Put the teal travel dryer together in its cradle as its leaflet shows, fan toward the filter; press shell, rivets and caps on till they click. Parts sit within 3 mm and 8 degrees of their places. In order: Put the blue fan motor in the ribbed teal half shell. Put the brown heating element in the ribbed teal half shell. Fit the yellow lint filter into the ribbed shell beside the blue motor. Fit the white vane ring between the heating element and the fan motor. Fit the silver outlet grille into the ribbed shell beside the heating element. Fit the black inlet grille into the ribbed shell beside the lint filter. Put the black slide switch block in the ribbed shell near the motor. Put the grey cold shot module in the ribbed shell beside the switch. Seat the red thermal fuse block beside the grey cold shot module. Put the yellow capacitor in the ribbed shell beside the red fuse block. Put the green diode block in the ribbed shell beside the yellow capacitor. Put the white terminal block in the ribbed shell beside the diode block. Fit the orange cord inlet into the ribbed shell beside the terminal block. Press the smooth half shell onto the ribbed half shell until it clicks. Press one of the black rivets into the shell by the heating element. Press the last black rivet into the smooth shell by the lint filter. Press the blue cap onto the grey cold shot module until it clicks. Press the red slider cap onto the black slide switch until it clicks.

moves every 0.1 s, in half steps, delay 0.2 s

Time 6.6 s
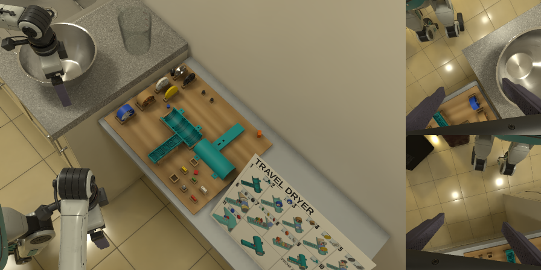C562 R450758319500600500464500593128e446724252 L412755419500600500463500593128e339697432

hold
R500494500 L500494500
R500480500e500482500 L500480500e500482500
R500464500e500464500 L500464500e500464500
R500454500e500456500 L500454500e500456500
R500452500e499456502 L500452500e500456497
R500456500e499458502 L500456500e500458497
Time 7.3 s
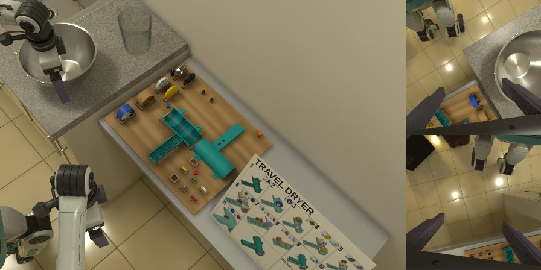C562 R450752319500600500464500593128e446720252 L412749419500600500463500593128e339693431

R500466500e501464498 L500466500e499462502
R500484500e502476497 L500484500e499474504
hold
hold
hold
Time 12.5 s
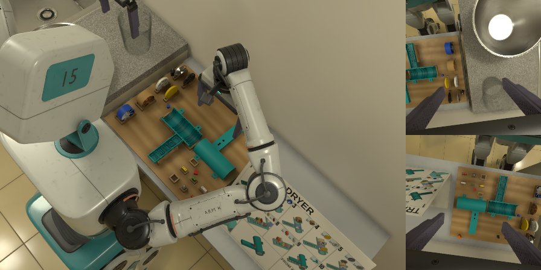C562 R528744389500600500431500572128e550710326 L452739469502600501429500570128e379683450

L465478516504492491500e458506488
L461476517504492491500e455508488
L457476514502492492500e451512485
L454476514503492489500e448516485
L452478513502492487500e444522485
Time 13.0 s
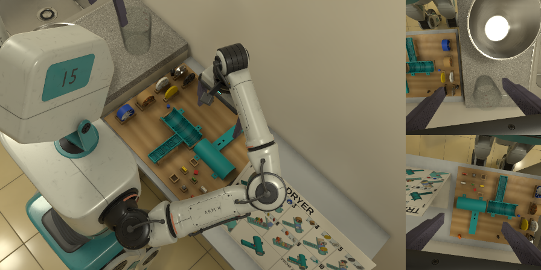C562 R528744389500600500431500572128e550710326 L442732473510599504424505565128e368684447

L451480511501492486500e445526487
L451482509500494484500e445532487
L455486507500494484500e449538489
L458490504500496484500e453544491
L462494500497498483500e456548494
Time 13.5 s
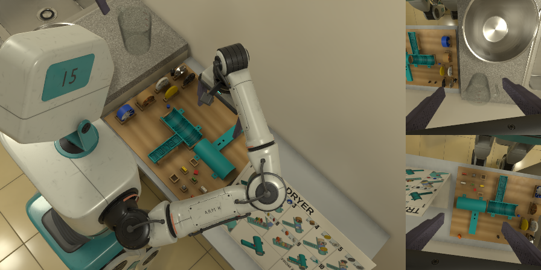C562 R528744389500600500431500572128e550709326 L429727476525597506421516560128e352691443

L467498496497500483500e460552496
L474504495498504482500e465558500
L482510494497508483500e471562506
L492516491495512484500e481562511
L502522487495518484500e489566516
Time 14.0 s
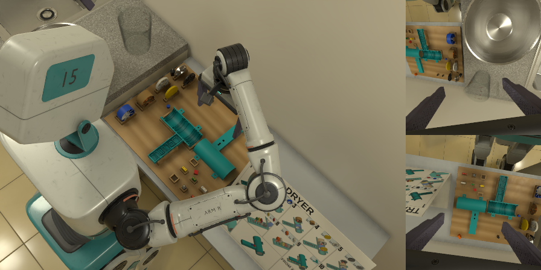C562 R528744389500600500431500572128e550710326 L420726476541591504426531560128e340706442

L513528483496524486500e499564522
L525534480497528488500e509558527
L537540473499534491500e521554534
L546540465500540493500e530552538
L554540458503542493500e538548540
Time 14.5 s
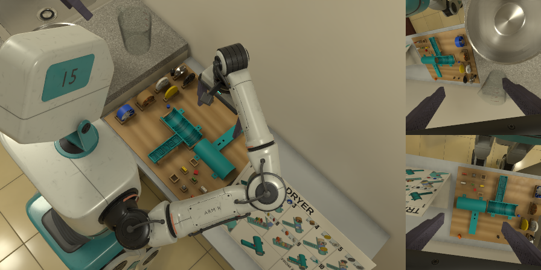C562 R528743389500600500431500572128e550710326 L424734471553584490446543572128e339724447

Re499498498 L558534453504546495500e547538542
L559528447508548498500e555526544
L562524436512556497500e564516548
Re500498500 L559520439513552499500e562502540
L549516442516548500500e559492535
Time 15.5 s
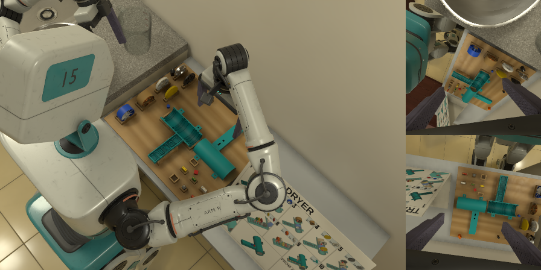C562 R528744389500600500431500572128e550709325 L451748442532589468525525594128e367733468

L511514465521534508500e544460506
L507514473520532509500e540456501
L503512477520528509500e534456498
L498512482520524509500e530460496
L497510488520522509500e526460493
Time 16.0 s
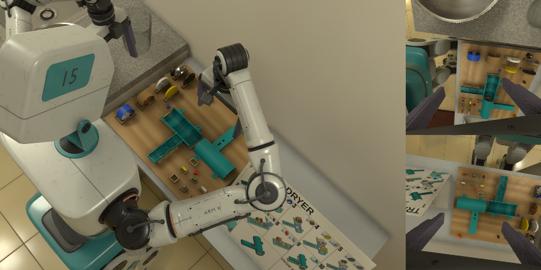C562 R528744389500600500431500572128e550709325 L454751433515597479555509583128e381722470

L496508490517520508500e524464493
L497508495514516508500e518466491
L496506498512512509500e514468492
L495504499511510507500
L496504500509508504500e509484495
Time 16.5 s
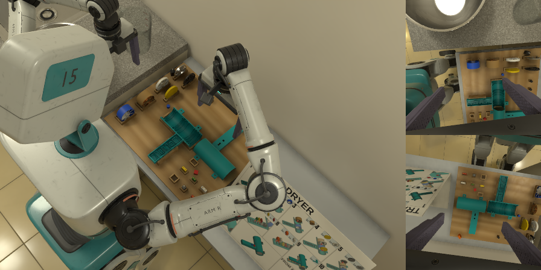C562 R528744389500600500431500572128e550709325 L453754430504600494569502573128e388711468

L497502499505506501500
hold
L500500500501500502500
hold
hold
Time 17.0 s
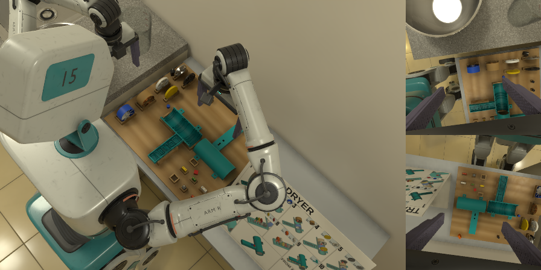C562 R528744389500600500431500572128e550709325 L453754430501600500573500569128e390707467

hold
R496516486500500500460 L500520500500500500460
R494534471500500500460e508504460 L500542500500500500460
R493552458500500500460e508492436 L500560500500500500460e493522507
R491562447e505492424 L500572500e492524510
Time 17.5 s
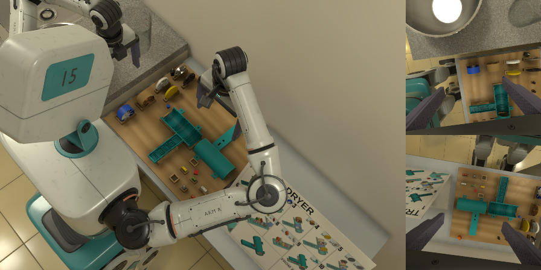C562 R527746387500600500431500572128e550710324 L453758430500600500572500569128e390708467

R489570439500502500460e508510425 L500582500499500498465e495532510
R488576435500502500460e509530431 L500590500e497538511
R486578436499500503460 L500592500
R488576437499500503460 L500588500500502500500
R489570439500500500460 L500580500
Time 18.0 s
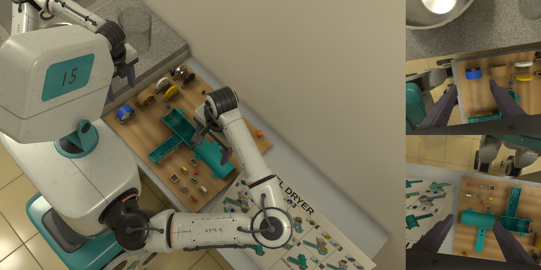C562 R524765371501600500431500573088e553712305 L453780430500600500573500569072e389716470

R490564445500500500472 L500568500
R492550456 L500552500
R495536468 L500536500
R497520483 L500518500
hold
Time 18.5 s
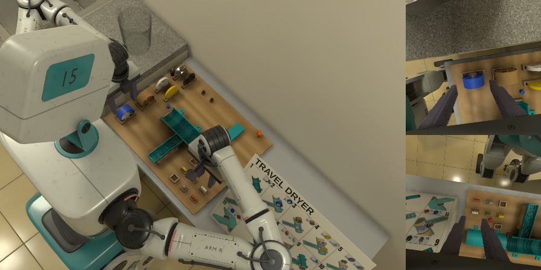C562 R521782357500600501431499573034e553722289 L453798430500600500573500568072e390725472

hold
hold
L500516500
L500532500e501508502
L500536500
L501532502
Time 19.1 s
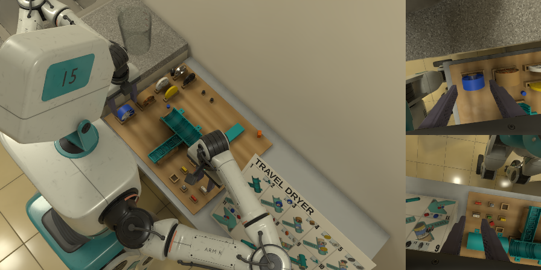C562 R521784355500600500431500573034e553724287 L453801430500600500573500568072e391727472

L500528500
L500520500
L500510500
hold
hold
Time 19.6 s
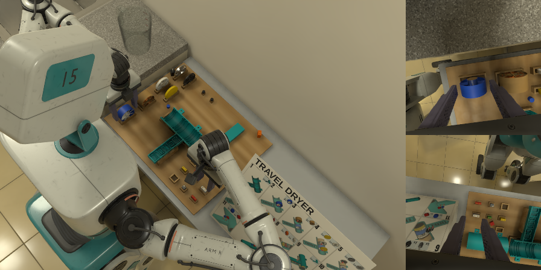C562 R521783355500600500431500573034e553724287 L453809430500600500573500568072e392730472

L500500500500500500460
L500500500500500500460
L500500500500500500460
L500500500500500500460
L500500500500500500490
L500500500500500500490
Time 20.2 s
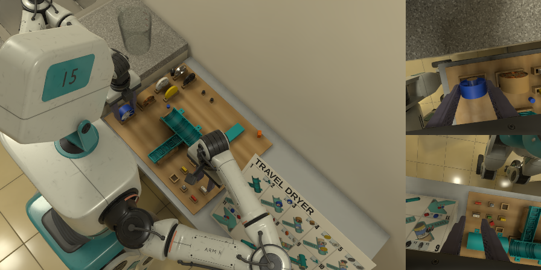C562 R521784355500600500431500573034e553724287 L453810430500600500573500568057e392731472

L500500500500500500490
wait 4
L500480500
L503458501
L510438496
L524430493
L550440486e555462494
L574458479e579464492
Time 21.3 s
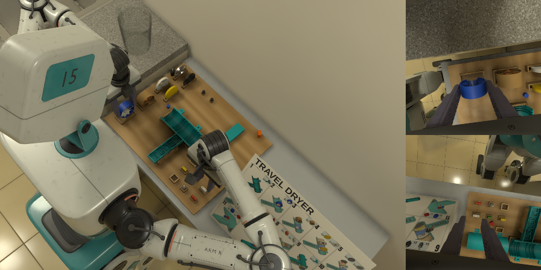C562 R521783355500600500431500573034e553724287 L454801430500600500573500568057e392727472

L587480473
L591494473
L594500473
L594500473499500498500
L594500473
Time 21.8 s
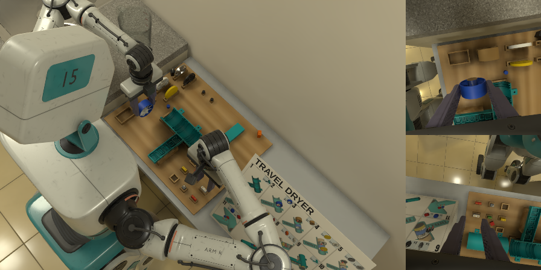C562 R521784355500600500431500573034e553724287 L473792424499600500573501568057e413720469

L594504473
L588516475e574508460
L580528477e563512461
L554546486e543522474
L527556495e523532488
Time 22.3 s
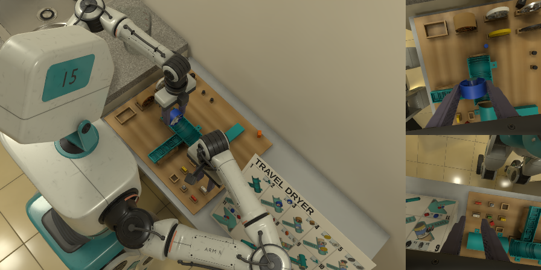C562 R521783355500600500431500573034e553724288 L498793416498600499573502568057e437721459

L510550501e510524496
L503536501
L500518500
hold
hold
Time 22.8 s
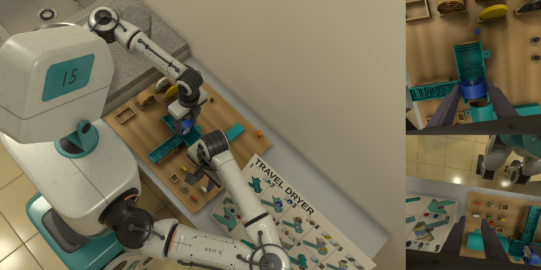C562 R521784355500600500431500573034e553724287 L506805414499600499573501568057e444727455

hold
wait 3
L501500502
L501502502498500501500
L501506502
L500508500
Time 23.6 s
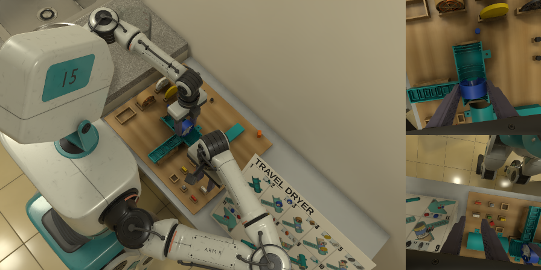C562 R521784355500600500431500573034e553724287 L506805414499600499573501568057e444727455

L500510500
L499512498
L500512500
L500508500
hold
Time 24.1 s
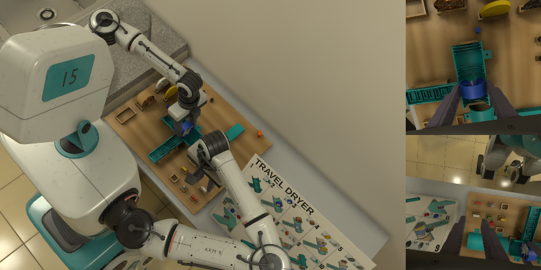C562 R521784355500600500431500573034e553724287 L506808414499600499573502568057e444729455

hold
L500500500500500500515
hold
hold
hold
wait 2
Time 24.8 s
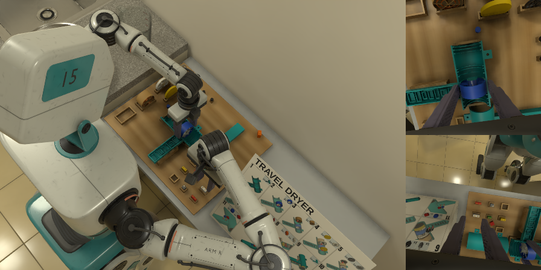C562 R521784355500600500431500573034e553724287 L506809415499600499573502568072e444730455

L500494500
L500476500
L494460506
L478456518
L459462532
L441478550
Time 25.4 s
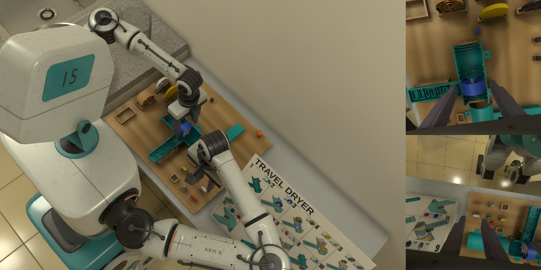C562 R521784355500600500431500573034e553724287 L506804415499600499573502568072e443727455

L430492559e421486543
L429498560502500499500e418488538
Re498492501 L429500560
L429500560
L430500559
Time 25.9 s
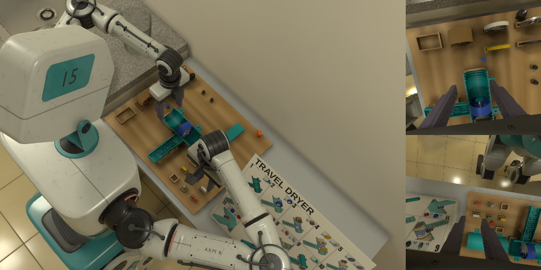C562 R521784355500600500431499573034e553724287 L490798428500600499573500568072e425723466

L437502550501500502500
L448504541
L463504532
L476506522
L487504510
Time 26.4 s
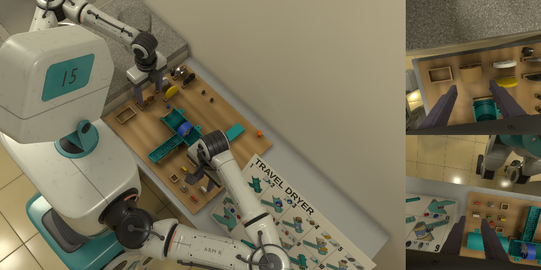C562 R521784355500600500431499573034e552723287 L472799443501600500573500568072e403725472

hold
hold
L502514499
L500530500
L500538500
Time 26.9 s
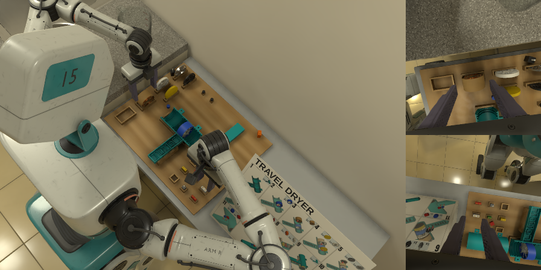C562 R521784355500600500431500573034e552723287 L469800445500600500573500568072e399726472

L500536500
L500528500
L500520500
L500510500
hold
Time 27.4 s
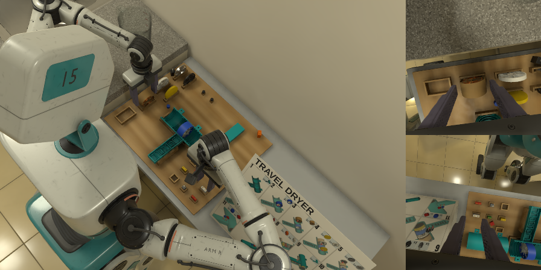C562 R521784355500600500431500573034e552723287 L469808445500600500573500568072e400730472

L500500500
hold
L500500500500500500460
L500500500500500500460
L500500500500500500460
hold
L500500500500500500490
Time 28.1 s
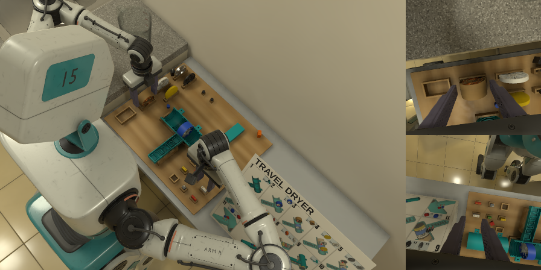C562 R521784355500600500431500573034e552723287 L469810445500600500573500568062e400730472

L500500500500500500490
L500500500500500500490
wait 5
L500476500e499480498
L503454498e501472497
L518438487
L535436474
L558456457
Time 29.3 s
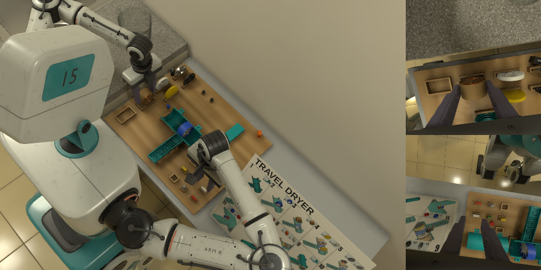C562 R521784355500600500431500573034e552723287 L469805445500600500573500568057e400727472

L576482444
L585498439498500501500e600490472
L580506439
L561526454
L541544471
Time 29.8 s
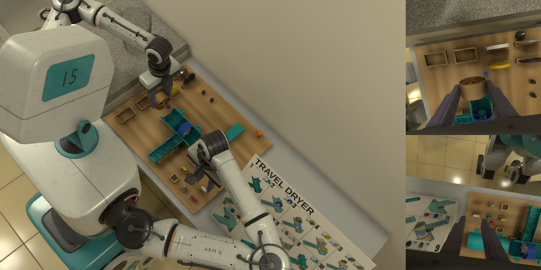C562 R521783355500600500431500573034e552723287 L486795433499600499573501568057e420722467

L520546487
L505536497
L500520500
hold
hold
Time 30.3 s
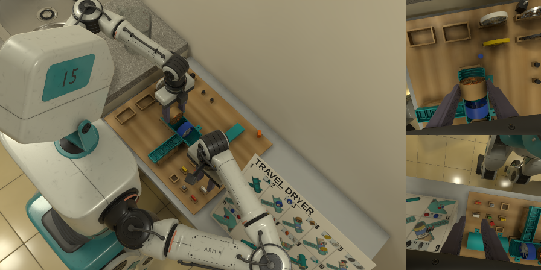C562 R521784355500600500431500573034e552723287 L496804426499600499573501568057e431727463

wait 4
L500502500
hold
L499506498
L499510498
L500512500
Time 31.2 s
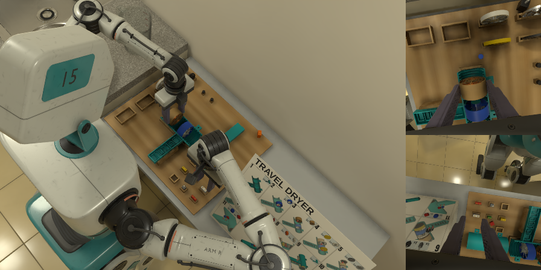C562 R521784355500600500431500573034e552723287 L496806426499600499573501568057e431728463

L500510500
L500510500
L500508500
L500504500
hold
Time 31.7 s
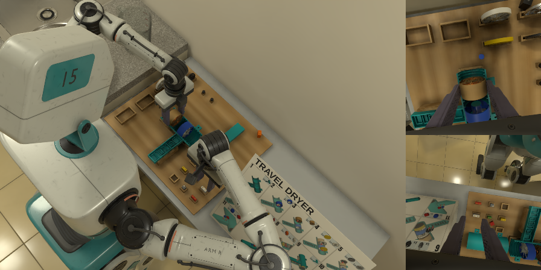C562 R521784355500600500431500573034e552723287 L496808426499600499573501568057e431729463

hold
L500500500500500500515
hold
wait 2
L500494500
L500478500
